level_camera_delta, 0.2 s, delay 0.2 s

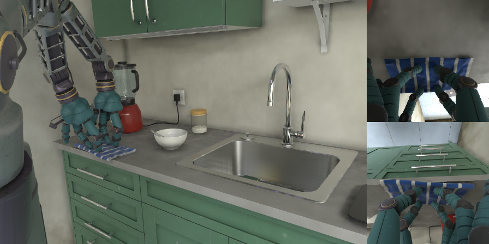R -419 390 1273, 23 94 27, -75 -1 66, 37, tips 0 -34 232, 37 164 207, 0 31 235, -37 164 207. L -353 390 1342, 1 100 0, 67 0 -74, 36, tips 0 34 232, 37 -164 207, 0 -31 234, -37 -159 211. Camera 1332, -1 23 97, 100 4 0

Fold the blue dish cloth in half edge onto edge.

R500504501500500500501t500500500i500500500m500500500r500501500 L500504501500500500501t500500500i500500500m500500500r500494494
